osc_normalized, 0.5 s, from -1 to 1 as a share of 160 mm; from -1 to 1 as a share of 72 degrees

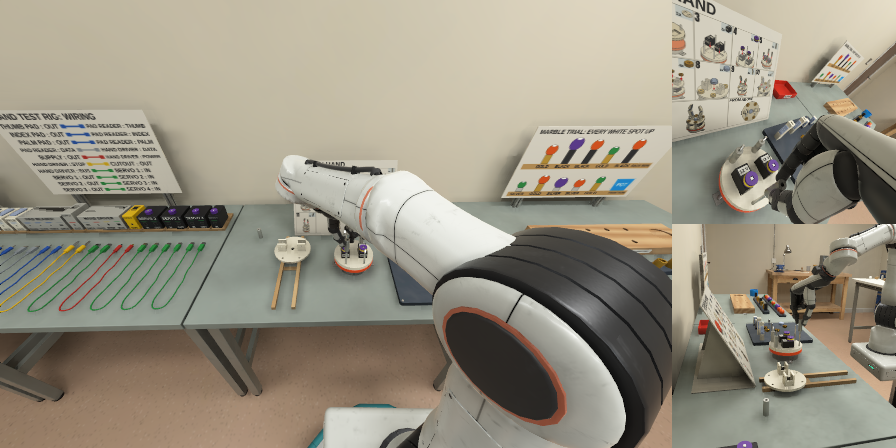R 547 130 145, 2 -3 -100, 53 -85 3, 1, tips 22 50 176, 23 81 178, 9 65 89, -15 60 80, -31 60 72. Base. Camera 27 158 620, 78 1 -62, 1 -100 0

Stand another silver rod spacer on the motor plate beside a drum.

[0.004, 0.002, -0.250, -0.001, -0.002, 0.000, 1.00, 0.000, 0.000, 0.000, 0.000, 0.000, 0.000, 0.000, 0.000, 0.000, 0.000, 0.000, 0.000, 0.000, 0.000, 0.000, 0.000, 0.000, 0.000]
